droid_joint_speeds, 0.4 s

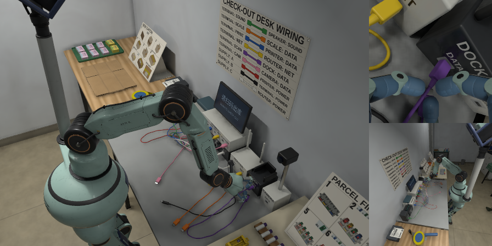R joints 35 56 104 135 33 -96, 560 -290 33, 71 -5 -70, 23 -92 30, 14, tips 0 -15 132, 13 7 132, -13 8 132. Torso joints 322. Base. Camera -79 -919 1112, 36 68 -63, 88 -47 0

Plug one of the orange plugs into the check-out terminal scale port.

[0.14, -0.25, 0.12, -0.72, -0.07, 0.33, 0.90, 0.000, 0.000, 0.000, 0.000, 0.000, 0.000, 0.002, -0.001, 0.000, 0.000, -0.001, 0.000, -0.001]
